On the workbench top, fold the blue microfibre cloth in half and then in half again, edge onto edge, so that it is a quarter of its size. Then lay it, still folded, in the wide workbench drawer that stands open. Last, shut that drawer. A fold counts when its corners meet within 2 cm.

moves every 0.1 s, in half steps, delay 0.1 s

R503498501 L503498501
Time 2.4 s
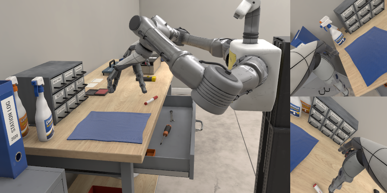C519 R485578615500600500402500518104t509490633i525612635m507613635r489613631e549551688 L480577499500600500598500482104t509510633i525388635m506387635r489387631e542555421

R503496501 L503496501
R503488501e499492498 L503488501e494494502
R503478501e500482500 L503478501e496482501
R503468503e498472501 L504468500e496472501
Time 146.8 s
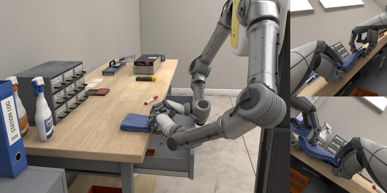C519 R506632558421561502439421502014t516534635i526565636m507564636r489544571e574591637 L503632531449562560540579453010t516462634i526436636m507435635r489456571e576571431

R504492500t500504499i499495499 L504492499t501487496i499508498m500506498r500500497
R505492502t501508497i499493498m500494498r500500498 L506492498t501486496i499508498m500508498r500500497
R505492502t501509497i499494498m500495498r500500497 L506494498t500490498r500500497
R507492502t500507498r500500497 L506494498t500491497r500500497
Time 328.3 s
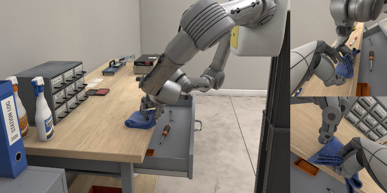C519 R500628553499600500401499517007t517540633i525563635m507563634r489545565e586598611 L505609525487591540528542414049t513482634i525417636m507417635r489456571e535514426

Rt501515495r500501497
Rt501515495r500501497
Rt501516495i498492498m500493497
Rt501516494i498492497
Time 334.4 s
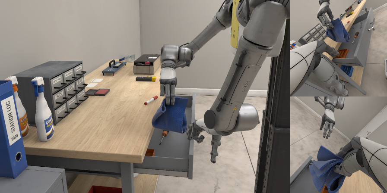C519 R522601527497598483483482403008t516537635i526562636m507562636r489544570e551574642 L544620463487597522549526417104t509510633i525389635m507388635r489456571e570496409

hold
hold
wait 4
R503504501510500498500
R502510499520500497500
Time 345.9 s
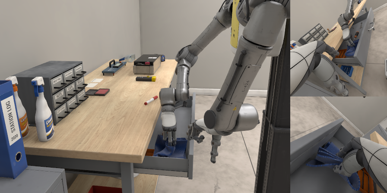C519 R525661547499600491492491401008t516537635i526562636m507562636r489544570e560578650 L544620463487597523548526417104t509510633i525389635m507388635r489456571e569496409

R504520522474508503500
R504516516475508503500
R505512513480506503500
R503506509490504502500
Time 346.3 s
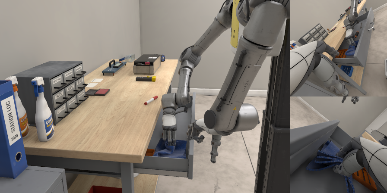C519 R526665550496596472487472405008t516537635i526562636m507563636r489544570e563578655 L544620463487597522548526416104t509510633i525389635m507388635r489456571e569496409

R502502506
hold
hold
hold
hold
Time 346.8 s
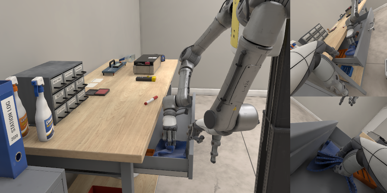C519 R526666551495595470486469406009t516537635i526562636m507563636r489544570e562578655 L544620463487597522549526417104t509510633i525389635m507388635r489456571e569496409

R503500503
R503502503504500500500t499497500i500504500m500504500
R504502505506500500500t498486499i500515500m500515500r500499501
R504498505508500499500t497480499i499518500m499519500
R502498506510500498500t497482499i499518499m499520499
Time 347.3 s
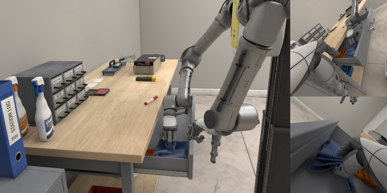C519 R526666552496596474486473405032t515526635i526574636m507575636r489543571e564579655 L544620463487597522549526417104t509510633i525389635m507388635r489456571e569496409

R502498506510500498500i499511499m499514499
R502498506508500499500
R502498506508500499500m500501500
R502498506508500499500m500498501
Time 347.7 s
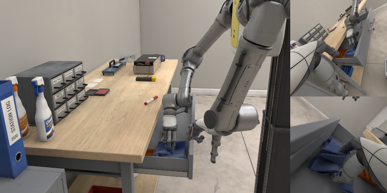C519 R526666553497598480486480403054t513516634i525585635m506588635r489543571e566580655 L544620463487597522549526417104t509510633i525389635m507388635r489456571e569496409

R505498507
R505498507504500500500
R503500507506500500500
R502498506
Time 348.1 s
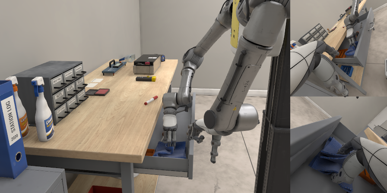C519 R526667554498599485485485402054t513516634i525585635m506586636r489543571e567581655 L544620463487597522548526416104t509510633i525389635m507388635r489456571e569496409

R500498506504500499500
R501498508
R503500507
R505500507
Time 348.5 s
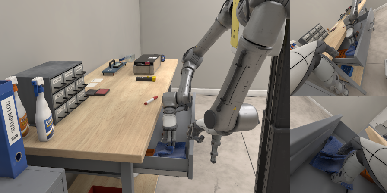C519 R526667556498599486485486402054t513516634i525585635m506586636r489543571e566580656 L544620463487597522549526417104t509510633i525389635m507388635r489456571e569496409

R505500507
R504498511
R504498516
R505498524
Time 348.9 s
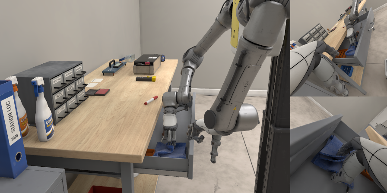C519 R527667558498599486485486402054t513516634i525585635m506586636r489543571e567580657 L544620463487597522549526417104t509510633i525389635m507388635r489456571e569496409

R507500531
R510500537
R510496537
R505488530498500501500
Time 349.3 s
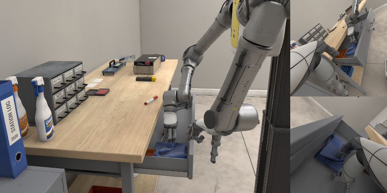C519 R528666565498599486485486402054t513516634i525585635m506586636r489543571e568577663 L544620463487597522548526417104t509510633i525389635m507388635r489456571e569496409

R503478520496500501500
R501470515494500502500
R499464509
R500460504497500499500
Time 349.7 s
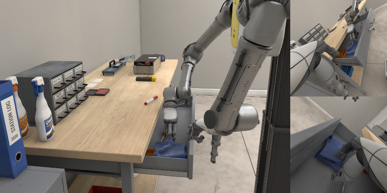C519 R528660568497598483485483403054t513516634i525585635m506586636r489543571e568574668 L544620463487597522548526417104t509510633i525389635m507388635r489456571e569496409

R498460501
R498466501
R499474498
R500484500
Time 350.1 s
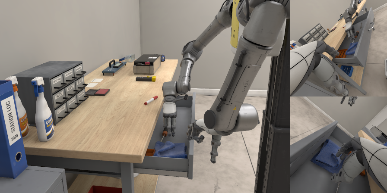C519 R527654568497598483485483403054t513516634i525585635m506586636r489543571e568571671 L544620463487597522548526417104t509510633i525389635m507388635r489456571e569496409

hold
hold
hold
R508500482510500498500
R511500462520502497500
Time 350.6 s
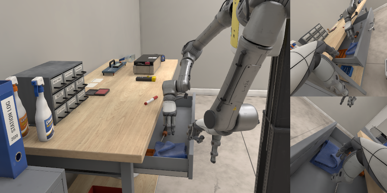C519 R527653567498599484485483402054t513516634i525585635m506586636r489543571e568572669 L544620463487597522549526416104t509510633i525389635m507388635r489456571e569496409

R516500445528502496500
R517502442531502497500
R522516451523502498500
R525530465513502500500
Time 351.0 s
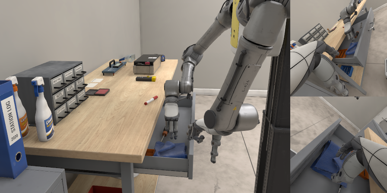C519 R530654557500600503484503401054t513516634i525585635m506586636r489543571e566580656 L544620463487597522549526417104t509510633i525389635m507388635r489456571e569496409

R521536482
R512534493
R506530500500500500500
R501524502
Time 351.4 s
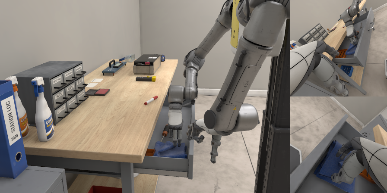C519 R534662553501600507483507402054t513516634i525585635m506586636r489543571e569584651 L544620463487597522549526416104t509510633i525389635m507388635r489456571e569496409

R493512505
R488502509
R481494513501500504500
R478492515500500506500
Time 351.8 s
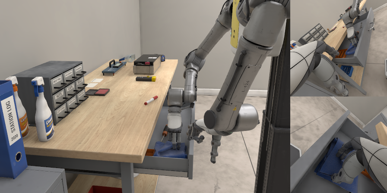C519 R531664555500600507483507402054t513516634i525585635m506586636r489543571e568583651 L544620463487597522549526417104t509510633i525389635m507388635r489456571e569496409

R476490515502498510500
R476488515502498512500
R478486515503500514500
R478486517501500515500
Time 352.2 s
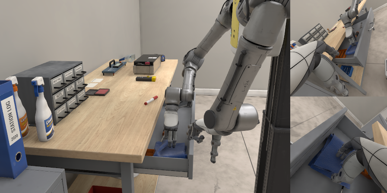C519 R525662558492599509483507402054t513516634i525585635m506586636r489543571e567582653 L544620463487597522549526417104t509510633i525389635m507388635r489456571e569496409

R478488517501498515500
R477492517503498514500
R477496517503500514500
R477500517503500514500
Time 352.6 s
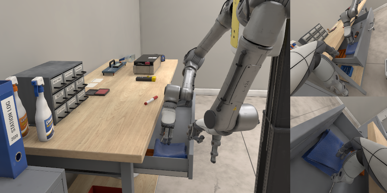C519 R520660561484598510484507402054t513516634i525585635m506586636r489543571e568582655 L544620463487597522549526417104t509510633i525389635m507388635r489456571e569496409

R480502514502498512500
R483504513502498510500
R490502508500500506500
hold
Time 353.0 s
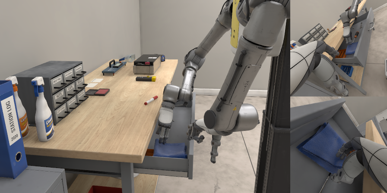C519 R515661563476596511484507402054t513516634i525585635m506586636r489543571e569582655 L544620463487597522549526417104t509510633i525389635m507388635r489456571e569496409

hold
hold
R503500501496502500500t500497500i500504500m500503500
R503500501491504499500t499494500i500507500m500507500
R504502500485508499500t498490500i500510501m500510500
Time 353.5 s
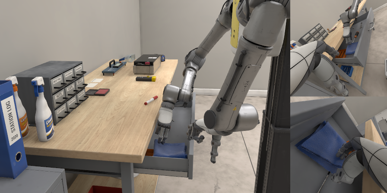C519 R515661563476597509483505402056t513514634i525587635m506587636r489543571e571583656 L544620463487597522549526417104t509510633i525389635m507388635r489456571e569496409

R504502499482510498500t498489500i500511501m500511500
R504502499480510499500t498489500i500510500m500510500
R503502497478510499500
R502502499480510499500
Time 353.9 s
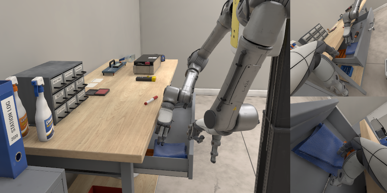C519 R515662562478598498476493403082t511501634i525600636m506600636r489543571e577586657 L544620463487597522549526417104t509510633i525389635m507388635r489456571e569496409

R502504499482510498500
R501508497485506499500
R502512493485502501500
R500514494485500501500
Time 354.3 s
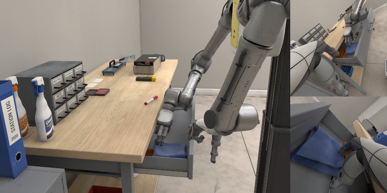C519 R515663561479597487470481406086t510499634i525602635m506602636r489543571e580588656 L544620463487597522549526417104t509510633i525389635m507388635r489456571e569496409

R500514496485500501500
R499512496488502502500
R501508497490502502500
R502504499
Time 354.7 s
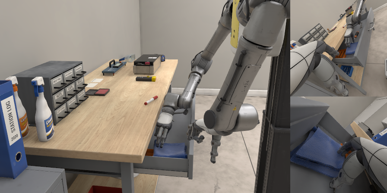C519 R515667559478595478470472409086t510499634i525602635m506602636r489543571e581588655 L544620463487597522548526416104t509510633i525389635m507388635r489456571e569496409

hold
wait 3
Rt500499500
R503500501504500499500t500502500i500496500m500497500
R502502499506502498500t501506500i500493500m500493500
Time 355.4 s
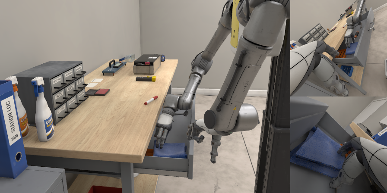C519 R515667559478595477470471409087t510499634i525602635m506602636r489543571e581588655 L544620463487597522549526417104t509510633i525389635m507388635r489456571e569496409

R502502499t502509500i500490500m500490500
R503502503502502499500t502510500i500495500m500495500
R502502506t501503500i500495500m500495500
R503500507498500501500t501503500
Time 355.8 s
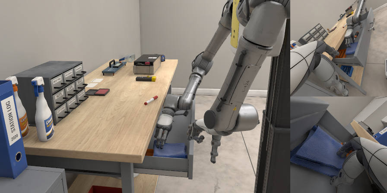C519 R515668559479596480468474409068t512509634i525593635m506593636r489543571e582589654 L544620463487597522549526417104t509510633i525389635m507388635r489456571e569496409

R503498509496502501500i500498500m500498499
R505500509496502501500t500511500i500495500m500495499r500501498
R505500507496500501500t501519498i500491499m500491498r500500497
R504500505496500501500t501519498i500490500m500490499r500500497
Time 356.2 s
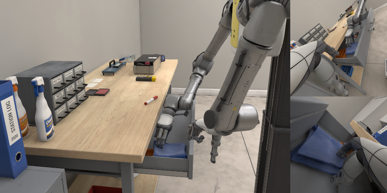C519 R515668561478595478468472410058t513514634i525588635m506589635r489544570e583589656 L544620463487597522549526416104t509510633i525389635m507388635r489456571e569496409

R501498504t500511498i500492499m500491499r500500497
Rt499503500i500494500m500494500r500500497
R503498501t499499501r500500497
Rt499498501m500498501r500501497
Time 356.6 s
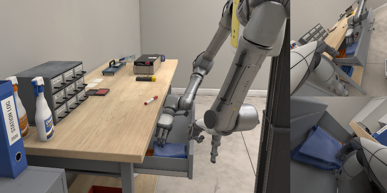C519 R515668561477595477468471410034t515528633i525578635m506578634r489543566e583589656 L544620463487597522549526417104t509510633i525389635m507388635r489456571e569496409

Ri500498500m500498501
Rt499499500
Rr500500501 L501498504t501496501i500499500m500501500
R503496507t499496500i500503500m500503500r500500502 L494498513501502502500t501493501i500503500m500505500
R504494516t498489501i501510501m501510501r500499505 L484498525503504501500t502490501i500507500m500508500
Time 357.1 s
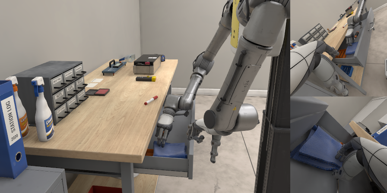C519 R516668562477595477468471410037t514524634i525577635m506578635r489544565e583589656 L543620465487596523548527416098t509505634i525391636m507390635r489456571e569497409

R506488521506498498500t497484500i500515500m500515500r500499506 L470500541505508502500t502490500i500510500m500510500
R508482522511498494500i500513500m500513500r500499505 L461500555505512502500t502490500i500510500m500511500
R508478521518496491500 L455500562505512502500t502490500i500510500m500511500
R509476518521496488500 L455500562505512502500t502490500i500510500m500511500e456522514
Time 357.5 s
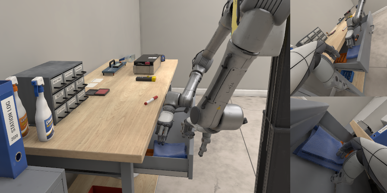C519 R517665566481597484468479408065t512510634i525592635m507592635r489543571e581586661 L535620474487595527541530414075t511494634i525403636m507402635r489456571e564501411

R511480519520500486500 L455500562506512504500t502489500i500511500m500511500
R514486520519504487500 L455500562506512504500t502490500i500511500m500511500
R515492522515508488500 L460502564506512504500t502490500i500511500m500511500
R515496524510510488500 L464506565502514506500t501491500i500511500m500511500
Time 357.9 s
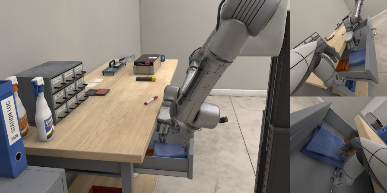C519 R519662571490599498465494407067t512509634i525592635m507593635r489543571e578583664 L525621487488594533533535412049t513482634i525416636m507416635r489456571e554507414

R516502526510510488500 L467512566498514507500t501491500i500507500m500510500
R514506527509510490500 L470514569497512510500t500498500i500505500m500505500
R512514521507510491500 L475518569495512510500t500498500i500504500m500504500
R509520514504508494500 L479522570493514511500i500502500m500501500
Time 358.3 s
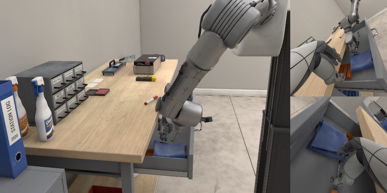C519 R522664576498600504458503409067t512509634i525592635m507593635r489543571e579583665 L518625501486593532522535409034t514475634i525424636m507425635r489456571e545514419

R507522506501506497500 L480524572492514512500t500494499i500503499m500503499r500500499
R503520503 L482526571492512512500t500499500i500501500m500501500r500500501
R503514501497502499500 L483530568492512512500t500498500i500502500m500501500r500501500
R503512501 L483536564492512512500t500494499i500504499m500503499r500500499
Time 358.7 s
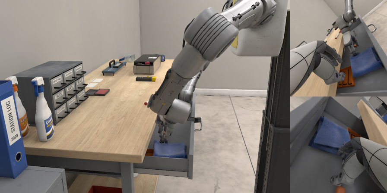C519 R523668577500600504455504411067t512509634i525592635m507593635r489543571e581584663 L513631516481594529510531405030t515473634i525427635m507427635r489456571e536523427

L482546556493510509500t500500501i501500500m500499500r500501500
L485554546496508508500t500501500i500498500r500500501
L487562533498506505500r500500501
L489568521497504503500
